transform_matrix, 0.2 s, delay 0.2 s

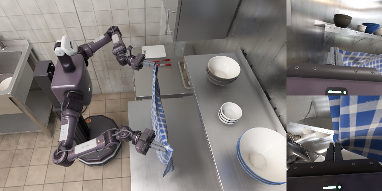R 570 -594 1319, 83 -52 21, 54 84 -1, 2. L 575 -73 1322, 88 -45 15, -47 -88 8, 2. Camera 463 -913 2172, 3 59 -81, 100 -8 -2
right matrix: 0.173 0.537 0.826 0.570 -0.117 0.844 -0.524 -0.594 -0.978 -0.006 0.209 1.319; gripper: 0.002
left matrix: -0.095 -0.468 0.879 0.575 0.138 -0.881 -0.454 -0.073 0.986 0.078 0.148 1.322; gripper: 0.002

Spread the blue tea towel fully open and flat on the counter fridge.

right matrix: 0.280 0.511 0.813 0.591 -0.137 0.859 -0.493 -0.599 -0.950 0.027 0.311 1.328; gripper: 0.000
left matrix: -0.169 -0.528 0.832 0.605 0.299 -0.832 -0.467 -0.074 0.939 0.170 0.298 1.329; gripper: 0.000
